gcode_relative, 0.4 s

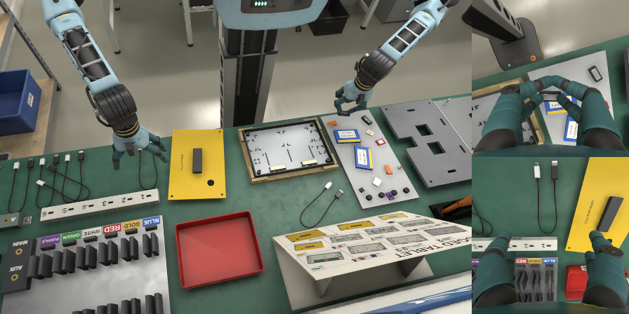R 358 -420 941, 0 0 -100, 0 100 0, 112, tips 19 -66 131, 19 66 131, -19 66 131, -19 -66 131. L 244 263 901, -20 5 -98, 28 96 -1, 0, tips 19 7 126, 19 -2 124, -19 -19 131, -19 18 131. Base. Camera 801 -273 1631, -49 14 -86, 20 98 5

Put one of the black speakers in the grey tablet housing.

T2 G91 G1 X12.7 Y-71.4 Z0.3 A0.0 B0.1 C-16.0 S0.5
